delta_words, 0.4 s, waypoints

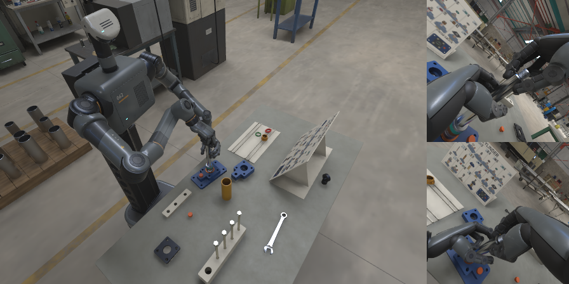R -74 822 824, 0 100 0, 90 0 -43, 16, tips 16 29 124, 25 61 125, 6 62 124, -14 43 56. L -80 878 807, -40 4 -91, -92 -1 40, 28, tips 17 -25 124, 26 -69 125, 6 -69 125, -13 -40 67. Base. Camera 1839, -4 70 71, 100 6 0

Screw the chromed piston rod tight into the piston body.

R away 1 tipaway 0 open 1t500499500i500501500m500501500r500500500 L right 0 open 1t500500500i500499500m500500500r500500500 B500500500
